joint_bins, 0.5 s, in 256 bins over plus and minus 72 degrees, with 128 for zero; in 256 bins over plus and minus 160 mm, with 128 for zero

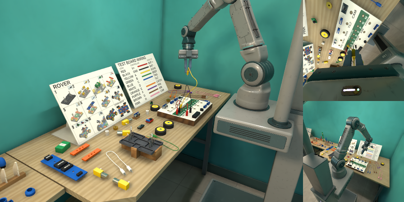R joints 18 22 -5 110 13 64 -150, 450 -119 245, -17 26 -95, -87 -50 2, 11. Torso joints 536. Base. Camera -73 1168 609, 47 -80 -38, -85 -52 2

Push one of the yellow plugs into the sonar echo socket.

127 158 136 114 147 140 125 1 128 128 128 128
